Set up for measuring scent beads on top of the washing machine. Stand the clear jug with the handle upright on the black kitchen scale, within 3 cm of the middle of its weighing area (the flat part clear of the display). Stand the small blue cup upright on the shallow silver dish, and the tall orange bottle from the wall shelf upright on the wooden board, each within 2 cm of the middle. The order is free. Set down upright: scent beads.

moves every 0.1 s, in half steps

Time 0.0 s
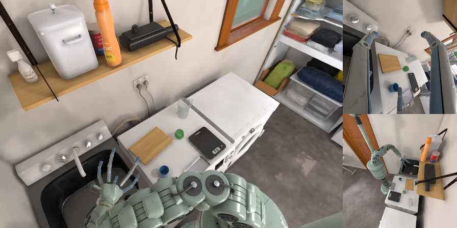C551 R442724353510531594599503489182t500400692i595469692m559581692r441581692l405469692e459654274

hold
R500502500
R500510500e500510500
R500514500e500514500
hold
hold
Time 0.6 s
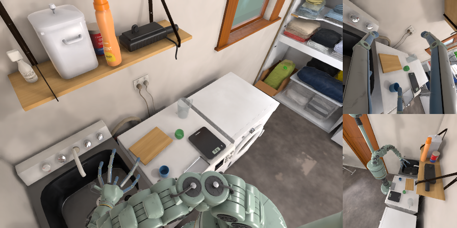C551 R442726353510531594599503489182t500400692i595469692m559581692r441581692l405469692e459656274

hold
hold
R510502519496504512500t500505500i495501500m497496500r503496500l505501500
R524502537493508526500t500510500i490503500m494492500r506492500l510503500
R534502547492510532500t500511500i489504500m493491500r507491500l511504500
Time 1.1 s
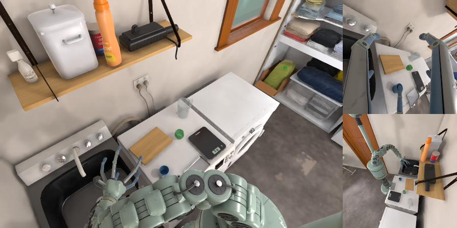C551 R444726357509534593598512486175t500406692i589471692m555576692r445576692l411471692e460653276

R534506547490510533500t500509500i490503500m494491500r506491500l510503500
R532504548489512534500t500506500i496501500m498497500r502497500l504501500
R536502551489514534500t500505500i496501500m498497500r502497500l504501500
R539502551488516532500t500498501i493502501m496494501r504494501l507502501
R533500550488516532500t500512503i473509502m483477502r517477502l527509502
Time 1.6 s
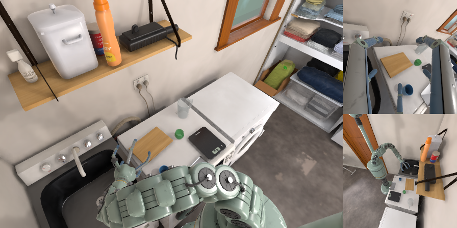C551 R454728371507547588586542471149t500415693i575476692m546564693r454564693l425476692e465644285

R535502549489516531500t500502499i500500499m500500499r500500499l500500499
R533502550490516533500t500509499i494502500m496494500r504494500l506502500
R533502550490516533500t500495498i514495498m508511498r492511498l486496498
R537504552489518531500m505507499r495507499
R534504552489518531500
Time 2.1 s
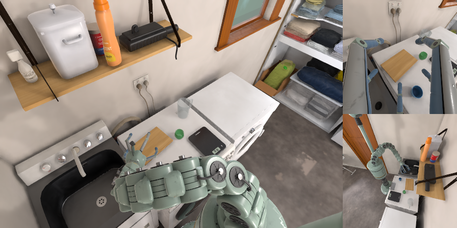C551 R463729385505557582564562454148t500419692i576475692m547565692r453565692l424475692e471640295

R534504552489518531500
R537504552488520529500
R539506551488520529500
R536504551490520528500
R537502552490522528500e522488559
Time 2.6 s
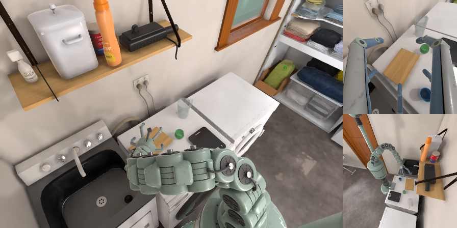C551 R473731399503566575535570437150t500419692i577475691m548566692r452566692l423475691e477637308

R537504552490522528500e525488560
R540506553490522528500e532496556
R537506552491522530500e533496557
R538506554492522527500e535498561
R536506555492524527500e536494562
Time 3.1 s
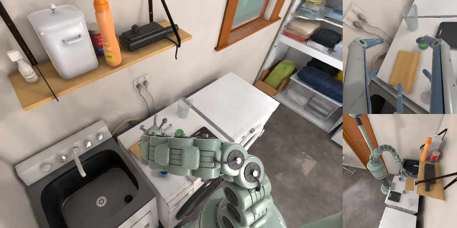C551 R483733413502573568501568427150t500419692i577475691m548566692r452566692l423475691e485634325

R537502557492524527500
R538504554492524527500
R534506555493526526500
R535506556495526525500
R537508557498526526500
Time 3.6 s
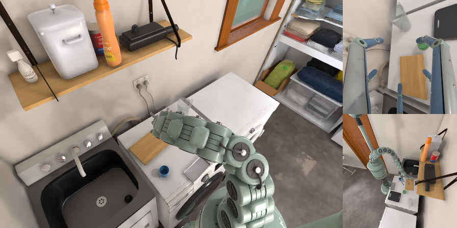C551 R491735427500577563470561426150t500419692i577475691m548566692r452566692l423475691e496632346

R542510556499526527500
R542510556502526528500
R540508560503524527500
R542508561500524526500
R544508560502526528500
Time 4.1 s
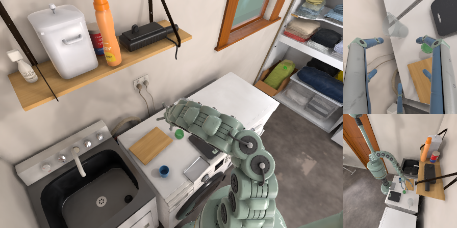C551 R503737443497578563439549437150t500419692i577475691m548566692r452566692l423475691e510635361

R543510558502526528500
R542510556502526528500
R540506560502526528500
R539510558502526528500
R535510561502524528500
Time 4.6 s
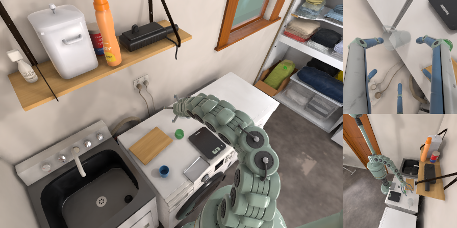C551 R515740461494577564413528459150t500419692i577475691m548566692r452566692l423475691e527640375

R535510561502524528500
R540514557502526528500
R539508558502524528500
R536508555501522523500
R531508547500518519500
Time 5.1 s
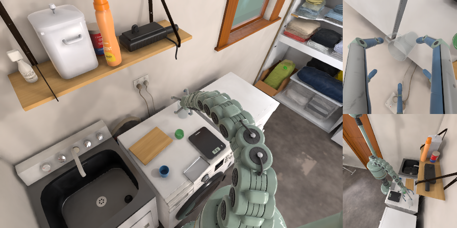C551 R525743476491575565402506479150t500419692i577475691m548566692r452566692l423475691e540646388

R527506537501514516500
R517504522501510509500e518518510
hold
R498498504
hold
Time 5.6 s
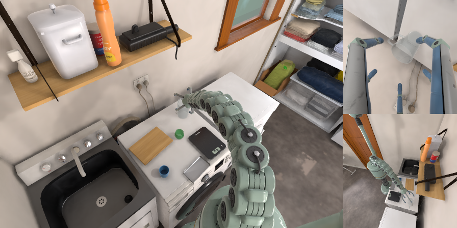C551 R528744480490574566401500485150t500419692i577475691m548566692r452566692l423475691e544649391

R500500500
Rt500498500i508497499m501502500r499502500l491497499
R498500501t500492501i528491494m505507501r495507501l471491494
Rt500486500i540487487m508512500r492512500l460487487
Rt500490501i546485478m508512500r492512500l455485478
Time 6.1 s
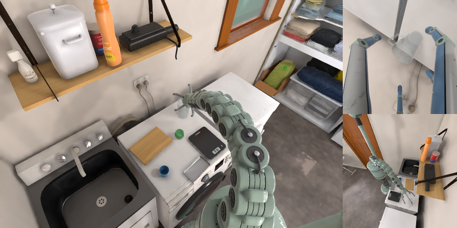C551 R528744480490574566401500485176t500406692i613463682m555576692r445576692l386463682e544649391

Rt500491499i532490481m505507499r495507499l469490481
hold
Ri505498496l495498495
Rt500499500
R498502501t500503500m498498500r502498500
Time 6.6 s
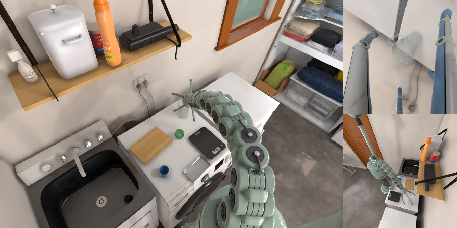C551 R528744480490574566401500485182t500400691i637456667m559581691r441581691l362455665e544649391

R498514508t500509500m495493500r505493500
R498530518t500512500m493490500r507490500
R498546526t500510500m493490500r507490500e509560513
R497554531t500507500m497496500r503496500
R501558531t500505500m497496500r503496500
